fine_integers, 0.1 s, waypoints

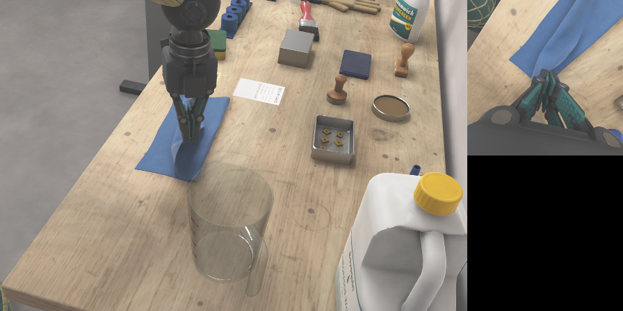R 694 -433 90, -1 -1 -100, 97 -26 -1, 2. Camera 391 -1044 646, 41 62 -67, 87 -49 7
69360,-43317,9039,24929,19105,-160,174

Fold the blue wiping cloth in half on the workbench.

67816,-42996,8540,23949,19192,683,265
